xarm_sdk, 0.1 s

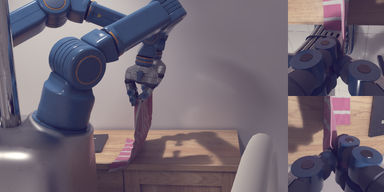R 562 -261 224, 0 23 -97, 0 97 23, 0, tips 0 -4 115, 18 7 119, -18 6 119. L 343 -261 223, 0 24 -97, 0 -97 -24, 0, tips 0 4 115, 20 -4 118, -19 -5 118. Camera -969 -538 496, 96 19 -19, 18 -98 -5
right.set_servo_cartesian([561.8, -260.7, 223.5, 166.8, 0.1, 179.9])
right.set_gripper_position(0)
right.move_thumb(0.0, -4.3, 115.5)
right.move_index(17.9, 7.2, 119.2)
right.move_middle(-18.3, 6.1, 118.7)
left.set_servo_cartesian([342.9, -261.2, 223.4, -166.3, 0.2, 0.1])
left.set_gripper_position(0)
left.move_thumb(0.0, 3.6, 115.1)
left.move_index(20.1, -4.0, 117.6)
left.move_middle(-18.8, -5.2, 118.2)

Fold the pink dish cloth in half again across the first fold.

right.set_servo_cartesian([561.1, -289.2, 199.0, 168.6, 0.1, 179.9])
right.move_thumb(0.0, 3.9, 109.1)
right.move_index(15.6, 0.7, 115.5)
right.move_middle(-15.1, 0.2, 115.7)
left.set_servo_cartesian([342.9, -290.2, 199.0, -168.3, 0.0, 0.1])
left.move_thumb(0.0, -3.5, 109.8)
left.move_index(15.1, 4.5, 112.9)
left.move_middle(-15.7, 4.6, 112.4)
